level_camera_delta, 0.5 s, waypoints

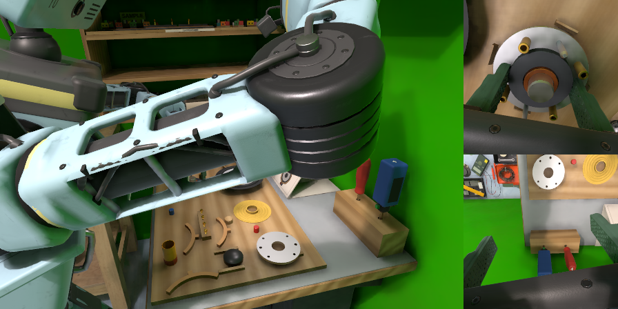R 136 129 489, 0 100 0, -42 0 91, 110. L -148 471 808, 1 100 0, -91 1 -42, 69. Base. Camera 505, -1 42 91, 100 3 0

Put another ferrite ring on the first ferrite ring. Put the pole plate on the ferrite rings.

R500500500 L500499500500500500515 B500500500
